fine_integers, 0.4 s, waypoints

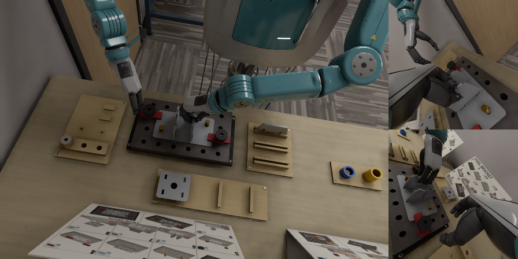R 331 -362 156, 0 0 -100, 87 49 0, 56, tips 15 11 124, 21 83 126, 4 82 126. L 336 -177 106, 0 0 -100, 7 100 0, 1, tips 16 -38 123, 23 -54 125, 7 -54 125. Base. Camera 766 -187 800, -49 2 -87, -12 99 10
33139,-36202,15583,15889,27091,-10,5624,1504,1119,12411,2100,8263,12567,429,8223,12561,33602,-17657,10606,1067,31364,64,72,1572,-3819,12345,2347,-5422,12534,695,-5361,12477,0,0,0

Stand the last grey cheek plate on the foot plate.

33101,-36175,15564,15888,27091,-7,5680,1514,1065,12407,2112,8280,12520,431,8208,12560,33582,-17290,10038,1056,31359,85,0,1722,-4899,11959,2294,-4876,12285,625,-4879,12246,-1,-24,-3
